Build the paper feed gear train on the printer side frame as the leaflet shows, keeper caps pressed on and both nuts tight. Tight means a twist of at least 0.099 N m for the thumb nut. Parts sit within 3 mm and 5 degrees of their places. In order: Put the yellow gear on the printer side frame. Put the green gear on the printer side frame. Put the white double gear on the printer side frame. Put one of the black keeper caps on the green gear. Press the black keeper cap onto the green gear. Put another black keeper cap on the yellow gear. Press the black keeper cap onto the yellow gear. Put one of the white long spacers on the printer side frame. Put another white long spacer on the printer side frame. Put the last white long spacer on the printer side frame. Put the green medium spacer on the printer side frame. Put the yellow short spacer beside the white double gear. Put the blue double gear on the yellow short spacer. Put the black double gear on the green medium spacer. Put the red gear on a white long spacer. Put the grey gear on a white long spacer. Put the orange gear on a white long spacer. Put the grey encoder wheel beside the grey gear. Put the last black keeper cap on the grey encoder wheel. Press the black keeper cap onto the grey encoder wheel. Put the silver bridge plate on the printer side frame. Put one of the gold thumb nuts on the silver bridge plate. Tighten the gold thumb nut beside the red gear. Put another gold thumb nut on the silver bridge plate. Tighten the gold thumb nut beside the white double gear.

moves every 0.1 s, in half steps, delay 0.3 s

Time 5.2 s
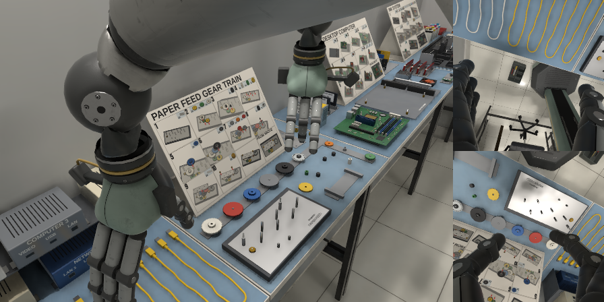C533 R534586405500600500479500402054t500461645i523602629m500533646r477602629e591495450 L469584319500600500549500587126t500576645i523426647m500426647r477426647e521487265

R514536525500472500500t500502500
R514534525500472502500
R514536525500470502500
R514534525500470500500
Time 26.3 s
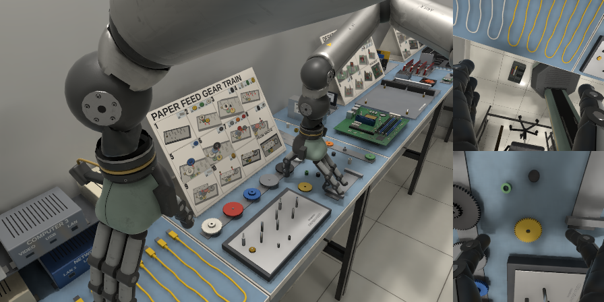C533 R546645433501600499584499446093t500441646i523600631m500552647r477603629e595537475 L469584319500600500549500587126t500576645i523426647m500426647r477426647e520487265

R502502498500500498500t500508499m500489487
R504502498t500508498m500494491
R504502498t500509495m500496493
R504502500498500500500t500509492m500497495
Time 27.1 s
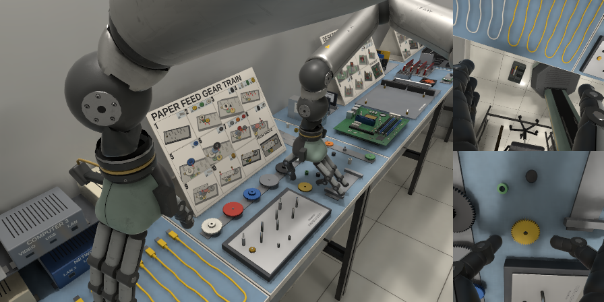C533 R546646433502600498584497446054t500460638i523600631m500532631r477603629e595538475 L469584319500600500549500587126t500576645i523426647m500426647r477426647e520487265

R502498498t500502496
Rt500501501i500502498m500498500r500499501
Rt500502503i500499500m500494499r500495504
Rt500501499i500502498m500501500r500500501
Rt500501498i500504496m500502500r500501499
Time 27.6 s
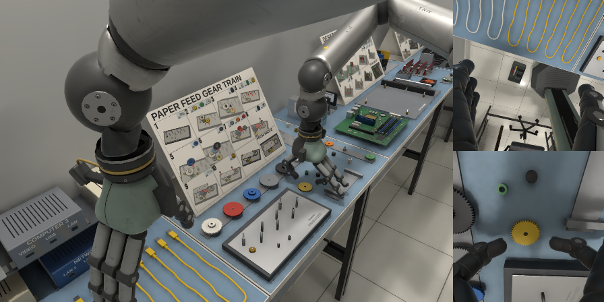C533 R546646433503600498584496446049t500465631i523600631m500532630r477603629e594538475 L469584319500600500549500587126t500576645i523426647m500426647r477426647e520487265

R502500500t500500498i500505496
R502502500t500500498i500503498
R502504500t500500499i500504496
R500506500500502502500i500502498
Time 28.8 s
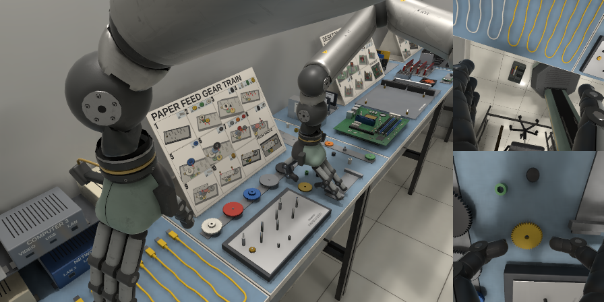C533 R546649433501600499584498445048t500467629i523600631m500532630r477602629e593540475 L469584319500600500549500587126t500576645i523426647m500426647r477426647e520487265

hold
R500500500
R502502500
hold
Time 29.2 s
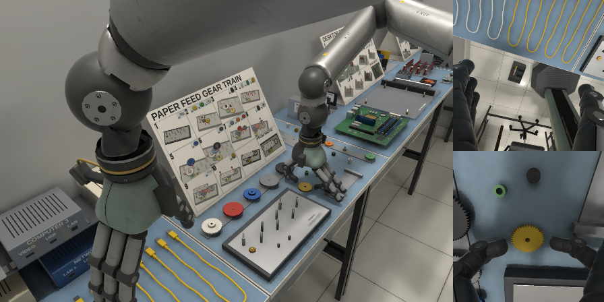C533 R546650433501600499583499444048t500467629i523600631m500532630r477602629e593540475 L469584319500600500549500587126t500576645i523426647m500426647r477426647e520487265

R502500498
R502502498
hold
hold
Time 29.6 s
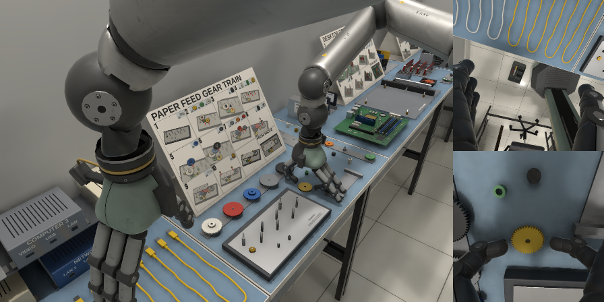C533 R546651433501600499583499444048t500467629i523600631m500532630r477602629e593541475 L469584319500600500549500587126t500576645i523426647m500426647r477426647e520487265

R500500500
hold
hold
R502500500
R502502500
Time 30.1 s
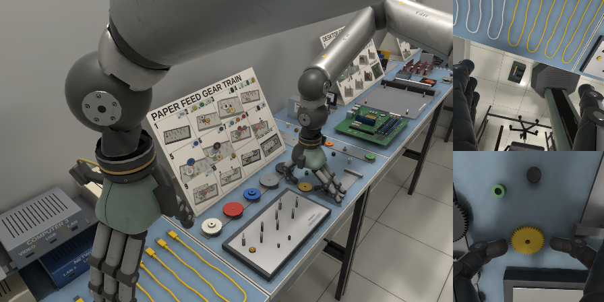C533 R546652433501600499583499444048t500467629i523600631m500532630r477602629e593541475 L469584319500600500549500587126t500576645i523426647m500426647r477426647e520487265

hold
R502500500
R502500500i500502498
R502502500
hold
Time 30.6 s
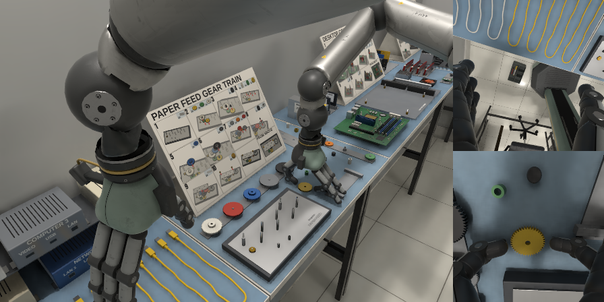C533 R546652433501600499583499444048t500467629i523601631m500532630r477602629e593541475 L469584319500600500549500587126t500576645i523426647m500426647r477426647e520487265

R500502500i500503497
hold
R502498500500500500500i500503497
Rt500499501i500503497
Rt500499500i500503496
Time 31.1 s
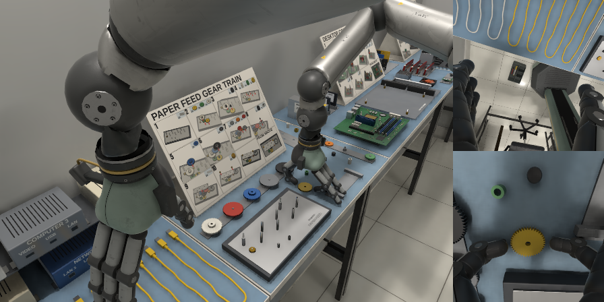C533 R546652433501600499583499444047t500467629i523601631m500532630r477602629e592542475 L469584319500600500549500587126t500576645i523426647m500426647r477426647e520487265

Ri500502498
Rt500499500i500499501
Rt500500499i500499501
Rt500501500i500499500
R502500500500500502500i500500499
hold
R502502500
Ri500501498
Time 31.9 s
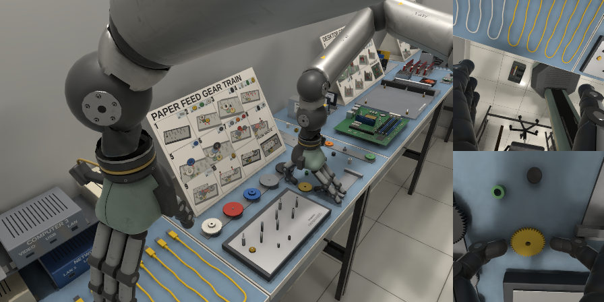C533 R546652433501600499583498444048t500466629i523600631m500532630r477602629e593541475 L469584319500600500549500587126t500576645i523426647m500426647r477426647e520487265

Rt500499500i500502498
Ri500502497
Ri500502497
Ri500502496
Ri500503496
Ri500503495
Ri500506493m500499500
Rt500503500i500503497m500496500
Rt500504500i500502498m500495500
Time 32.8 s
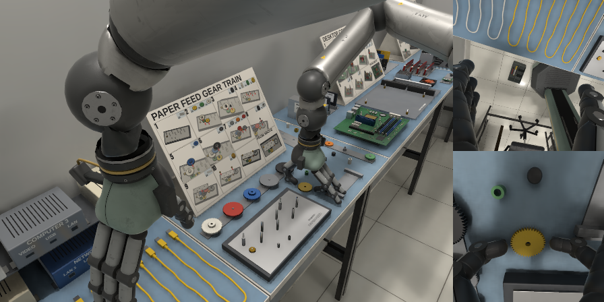C533 R546652433501600499583498444048t500466629i523601631m500532630r477602629e593542475 L469584319500600500549500587126t500576645i523426647m500426647r477426647e520487265

Rm500495500
Rt500504500m500495500
Rt500506500m500495500
Rm500495500
Rm500495500
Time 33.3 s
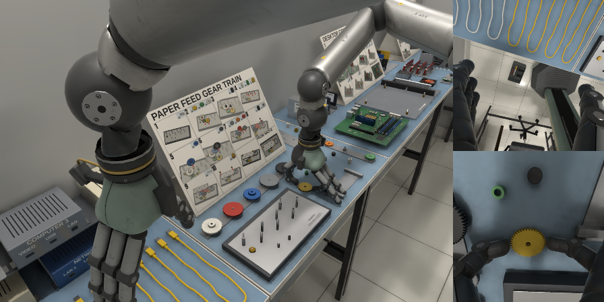C533 R546653433501600499583499444039t500470629i523601630m500527630r477602629e593542475 L469584319500600500549500587126t500576645i523426647m500426647r477426647e520487265

Rt500499500i500501499m500499500
Rt500501499i500499501m500495498r500496503
Ri500496504r500494505
Rt500504499i500494505m500494498r500494505
Rt500504499i500493506r500494505
R500500500i500492506r500494505
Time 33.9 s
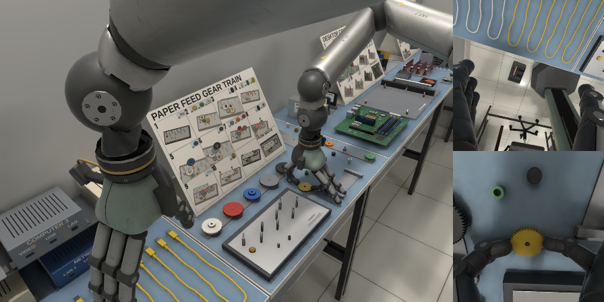C533 R546652433501600499583499444033t500472629i523601631m500523630r477600631e593542475 L469584319500600500549500587126t500576645i523426647m500426647r477426647e520487265

Ri500492506r500493505
hold
Ri500494505r500493504
Rr500493504
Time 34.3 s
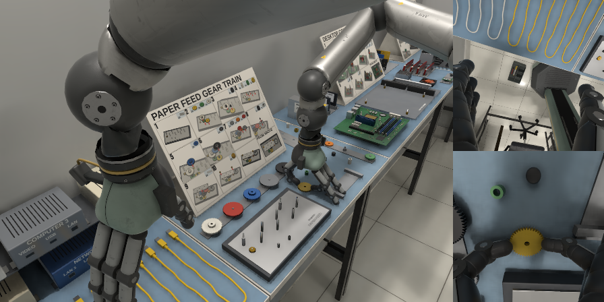C533 R546652433502600499583498444032t500472629i523598633m500522630r477595636e593541475 L469584319500600500549500587126t500576645i523426647m500426647r477426647e520487265

R498500502
Rr500493504
hold
R500502500
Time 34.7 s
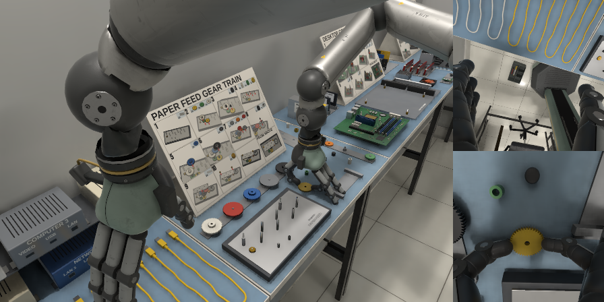C533 R546652433502600498583497444032t500473629i523596635m500522630r477592637e593541475 L469584319500600500549500587126t500576645i523426647m500426647r477426647e520487265

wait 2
R500500500
R500498500
R498494500
R498488500
R500484500
R502482500t500504498m500495498r500496502
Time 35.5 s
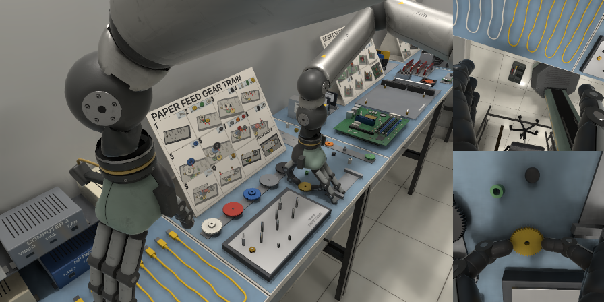C533 R546651433502600498583498444032t500473629i523595636m500522630r477589638e593541475 L469584319500600500549500587126t500576645i523426647m500426647r477426647e520487265

R504480498
R504482500
R502484500
R500488500
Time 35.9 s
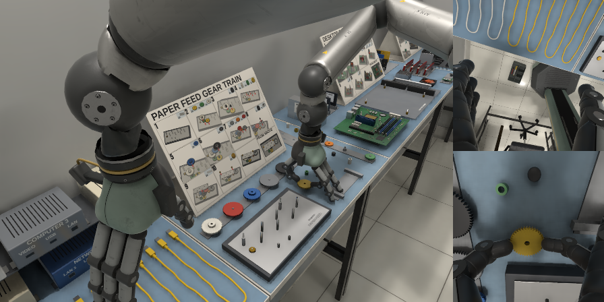C533 R546649433501600499583499444032t500473629i523592638m500522630r477585641e594540475 L469584319500600500549500587126t500576645i523426647m500426647r477426647e520487265

R500492500
hold
hold
R504498500
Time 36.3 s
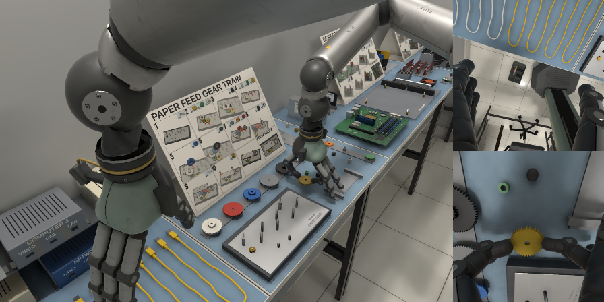C533 R546646433500600499583499444032t500473629i523592638m500523630r477583642e595538475 L469584319500600500549500587126t500576645i523426647m500426647r477426647e520487265

R504496500
R504492498
R504488498
R502484496
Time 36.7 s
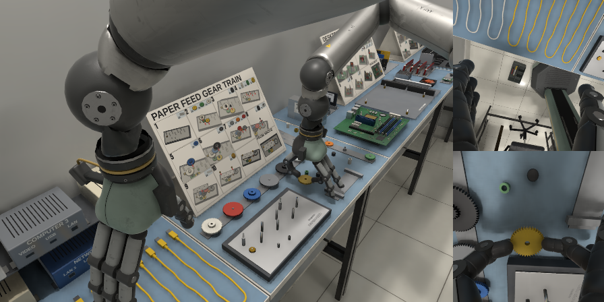C533 R546645433501600499583499444032t500473629i523592638m500523630r477583642e595538475 L469584319500600500549500587126t500576645i523426647m500426647r477426647e520487265

R502480496
R500478496
R500476494
R502472492500502500500
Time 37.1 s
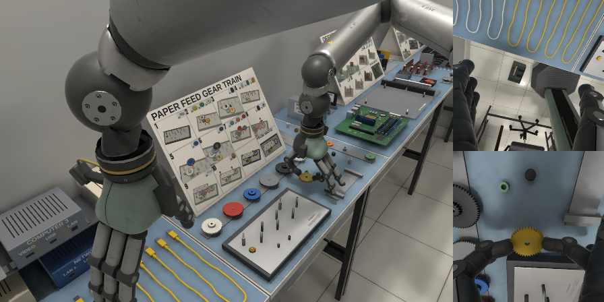C533 R546643433501600499583499444032t500473629i523592638m500523630r477583642e596537475 L469584319500600500549500587126t500576645i523426647m500426647r477426647e520487265

R502468492500506500500
R499468488500510500500
R497470480500512500500e487478489
R494476472502514500500
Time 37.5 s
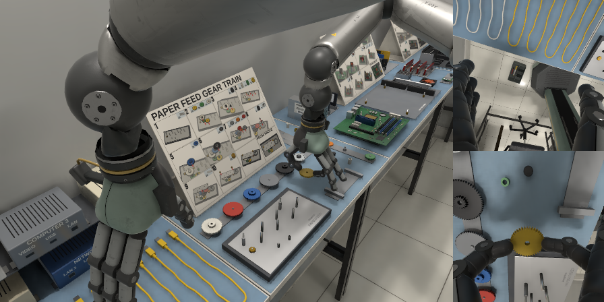C533 R546636431500600499582499443032t500473629i523592638m500523630r477583642e597533475 L469584319500600500549500587126t500576645i523426647m500426647r477426647e520487265

R492482466500516498500
R487488459500520498500
R485492455500522500500
R485496453500526500500
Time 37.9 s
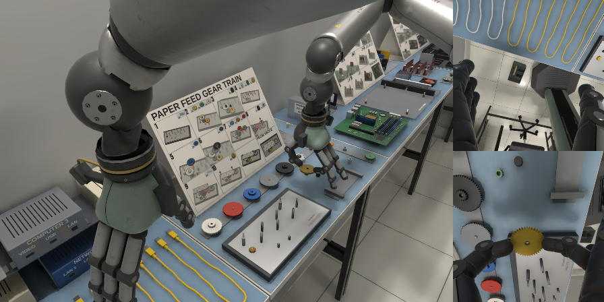C533 R545631427500600500577499436032t500473629i523592638m500523630r477583642e594530473 L469584319500600500549500587126t500576645i523426647m500426647r477426647e520487265

R485498451498528500500
R487500451498528500500
R487500453500528500500
R485500453500530500500e458498471
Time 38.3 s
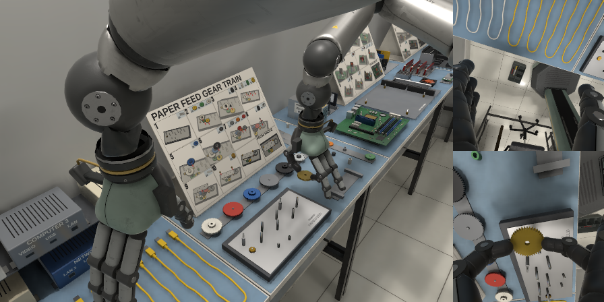C533 R541630416501600499562499421032t500473629i523592638m500523630r477583642e584529467 L469584319500600500549500587126t500576645i523426647m500426647r477426647e520487265

R483498453500530502500
R485498455500528502500
R487498453498528500500
R485498453498528500500
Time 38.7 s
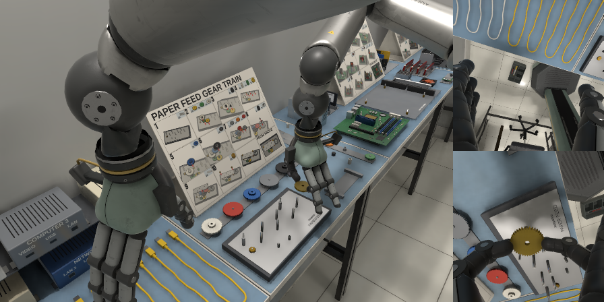C533 R537630407501600499545499411032t500473629i523592638m500523630r477583642e577529463 L469584319500600500549500587126t500576645i523426647m500426647r477426647e520487265

R485498455500526500500
R485498457500522500500
R487500459500520500500
R488502461500518500500
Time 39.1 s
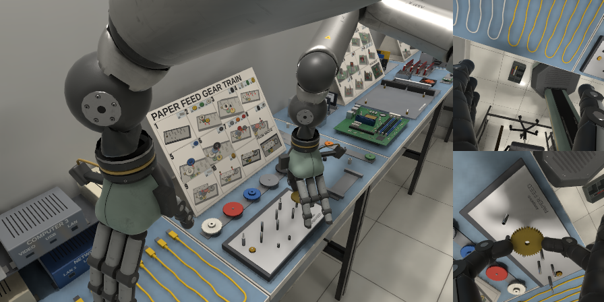C533 R534630397501600499525499403032t500473629i523592638m500523630r477583642e569530457 L469584319500600500549500587126t500576645i523426647m500426647r477426647e520487265

R488506463498516500500
R488512469498512502500
R488516473500508502500e478508473
R491522481
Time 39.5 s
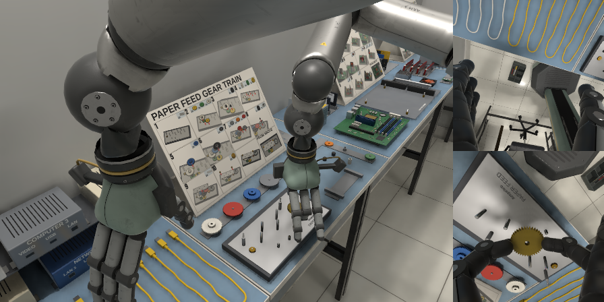C533 R530631387501600499511499401032t500473629i523592638m500523630r477583642e562532450 L469584319500600500549500587126t500576645i523426647m500426647r477426647e520487265

R493526486
R495526490
R498522492
R500520494
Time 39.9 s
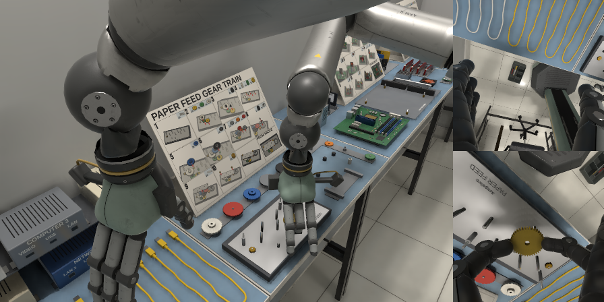C533 R527636382500600499506499400032t500473629i523592638m500523630r477583642e556535443 L469584319500600500549500587126t500576645i523426647m500426647r477426647e520487265

R500516498
R500512498
R502510498
R502506498
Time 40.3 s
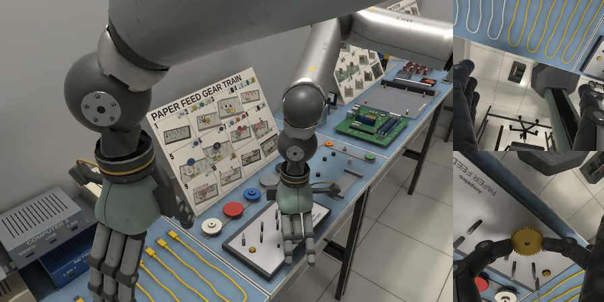C533 R526640380500600498506498400032t500473629i523592638m500523630r477583642e555538442 L469584319500600500549500587126t500576645i523426647m500426647r477426647e520487265

hold
R502500500
hold
hold
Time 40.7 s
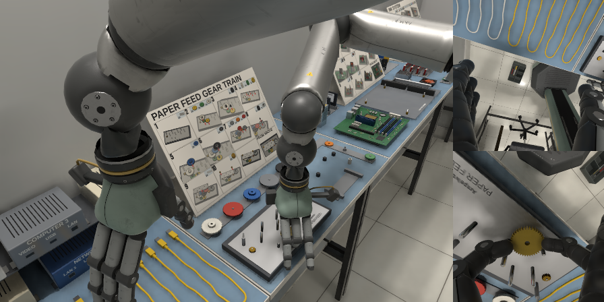C533 R526642380500600498506498400032t500473629i523592638m500523630r477583642e554540441 L469584319500600500549500587126t500576645i523426647m500426647r477426647e520487265

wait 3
R502498502
hold
R504498502
hold
hold
R502500500
R502500498
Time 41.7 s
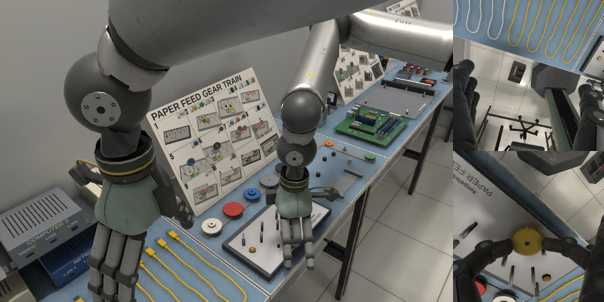C533 R526642380500600498506498400032t500473629i523592638m500523630r477583642e554540442 L469584319500600500549500587126t500576645i523426647m500426647r477426647e520487265

R502502498
hold
R502502500
hold
hold
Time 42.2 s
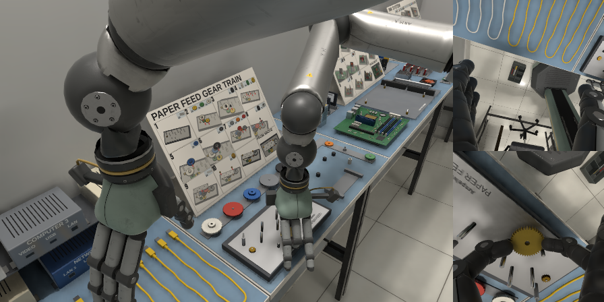C533 R526643380500600498506498400032t500473629i523592638m500523630r477583642e554540441 L469584319500600500549500587126t500576645i523426647m500426647r477426647e520487265

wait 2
R504500500
R504502500
R502504500
hold
R502502500
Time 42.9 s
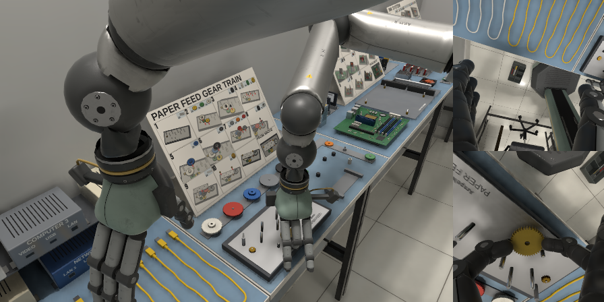C533 R526643380500600498506498400032t500473629i523592638m500523630r477583642e554541441 L469584319500600500549500587126t500576645i523426647m500426647r477426647e520487265

R504502500
R504504502
hold
R502502502
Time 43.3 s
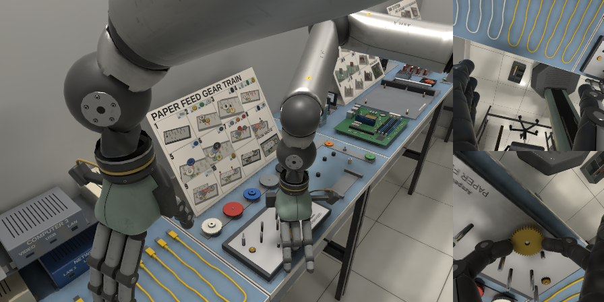C533 R526644380500600498506498400032t500473629i523592638m500523630r477583642e554541441 L469584319500600500549500587126t500576645i523426647m500426647r477426647e520487265

R502502500
R502502500
R502502500
R502502500
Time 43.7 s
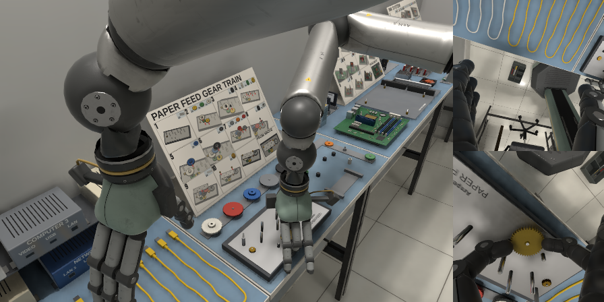C533 R526645380500600498506498400032t500473629i523592638m500523630r477583642e554542441 L469584319500600500549500587126t500576645i523426647m500426647r477426647e520487265

R502502500
R502502500
R502502500
hold
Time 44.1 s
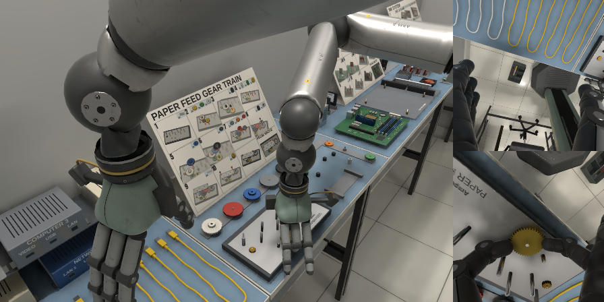C533 R526646380500600498506498400032t500473629i523592638m500523630r477583642e553542441 L469584319500600500549500587126t500576645i523426647m500426647r477426647e520487265

hold
R502498500500502500500
R502498500500504500500
R504498500500506500500
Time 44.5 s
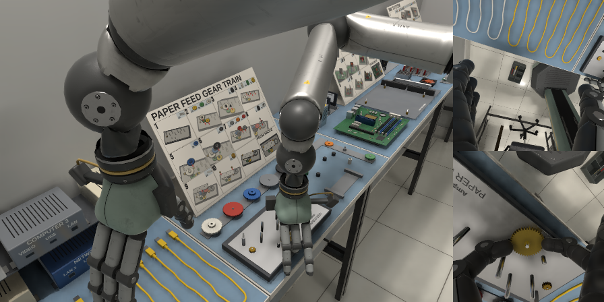C533 R526646380500600498506498400032t500473629i523592638m500523630r477583642e553543441 L469584319500600500549500587126t500576645i523426647m500426647r477426647e520487265

R504498500500506500500
R502500500
hold
hold
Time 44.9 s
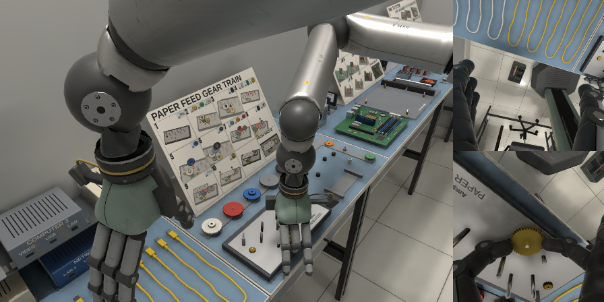C533 R526646379500600498503498400032t500473629i523592638m500523630r477583642e553543441 L469584319500600500549500587126t500576645i523426647m500426647r477426647e520487265

Rt500503499r500499501
Rt500501500m500498500
Rt500499500m500501500r500501500
Rr500500499
Rt500498500m500502500
Rm500502500
Rt500496500m500504500r500501500
Rt500495500i500504497m500506500r500506497
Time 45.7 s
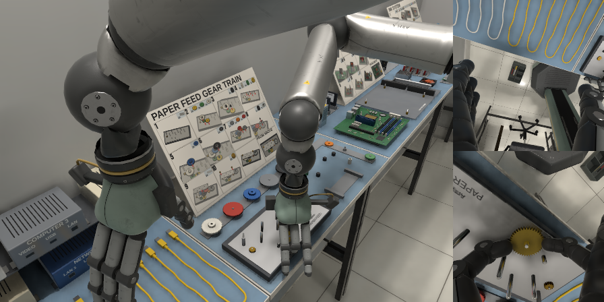C533 R526646379500600498502498400033t500472629i523592638m500523630r477583642e553543441 L469584319500600500549500587126t500576645i523426647m500426647r477426647e520487265

Rt500497500i500506495r500512493
Ri500505496
Ri500504497r500513492
Ri500504496r500509494
Rr500507495
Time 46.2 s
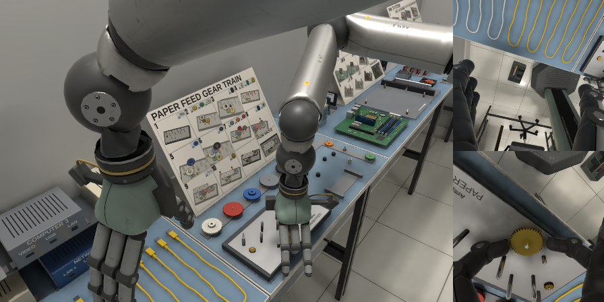C533 R526646379500600498502498400043t500468629i523594637m500528630r477587639e553543441 L469584319500600500549500587126t500576645i523426647m500426647r477426647e520487265

R502496502i500504497
Rr500503497
Rr500502498
Ri500504497
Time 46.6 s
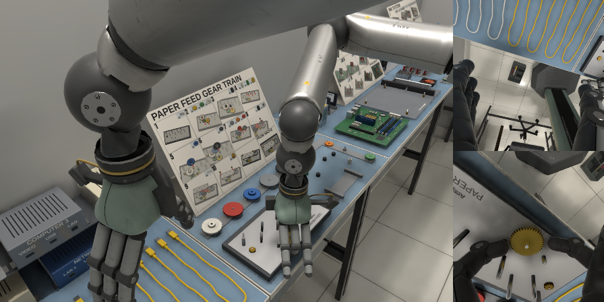C533 R526646379500600498502498400044t500468629i523595635m500530630r477600631e553543441 L469584319500600500549500587126t500576645i523426647m500426647r477426647e520487265

Rt500501500i500504496r500502498
Ri500504496
Rr500503497
R504488500e500486498 L504488500e496490504
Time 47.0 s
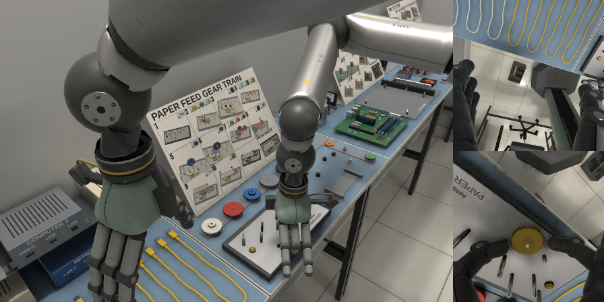C533 R526646380500600498502498400044t500468629i523599633m500530630r477601631e553543441 L469584319500600500549500587126t500576645i523426647m500426647r477426647e520487265

R504472500e500470498 L504470500e496474504
R502458500e500460500 L504456502e496462504
R502454502e500458500 L504454502e496458506
R502458502e500460500 L502458502e494458506
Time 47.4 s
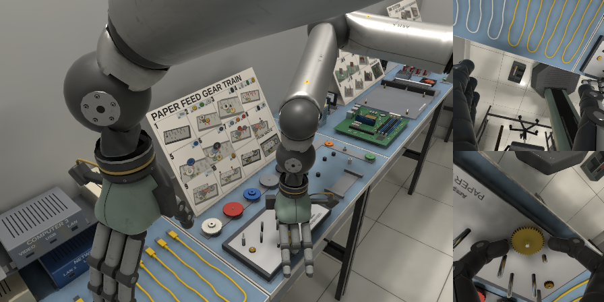C533 R526645380500600498502498400044t500468629i523602629m500530630r477601631e553542441 L469583319500600500549500587126t500576645i523426647m500426647r477426647e521486265

R502472502e498472500 L502472500e494470504
R502488500 L502488500
hold
hold
